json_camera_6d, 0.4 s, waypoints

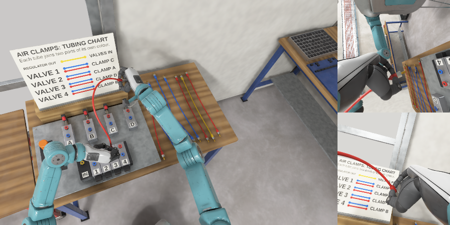R -205 -133 929, -70 3 71, -4 -100 0, 2, tips 18 35 106, 18 58 108, 6 45 62. L -225 139 909, 29 -26 92, -91 -38 18, 1, tips 19 -35 106, 20 -58 107, 6 -45 63. Base. Camera 1125, 12 -49 -86
{"right": {"position": [-0.205, -0.133, 0.929], "rotation": [-0.709, 0.028, -0.705, -0.042, -0.999, 0.003], "gripper": 0.002, "thumb": [0.018, 0.035, 0.106], "index": [0.018, 0.058, 0.108], "middle": [0.006, 0.045, 0.062]}, "left": {"position": [-0.225, 0.139, 0.909], "rotation": [-0.303, 0.887, 0.348, -0.908, -0.379, 0.176], "gripper": 0.001, "thumb": [0.019, -0.035, 0.106], "index": [0.020, -0.058, 0.107], "middle": [0.006, -0.045, 0.063]}, "base": [0.000, 0.000, 0.000]}

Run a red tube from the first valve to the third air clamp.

{"right": {"position": [-0.203, -0.133, 0.929], "rotation": [-0.708, 0.027, -0.705, -0.041, -0.999, 0.003], "gripper": 0.000, "thumb": [0.019, 0.042, 0.103], "index": [0.020, 0.049, 0.103], "middle": [0.006, 0.045, 0.063]}, "left": {"position": [-0.224, 0.139, 0.909], "rotation": [-0.310, 0.886, 0.344, -0.908, -0.383, 0.170], "gripper": 0.001, "thumb": [0.020, -0.043, 0.102], "index": [0.020, -0.050, 0.103], "middle": [0.006, -0.045, 0.063]}, "base": [-0.001, 0.025, -0.012]}
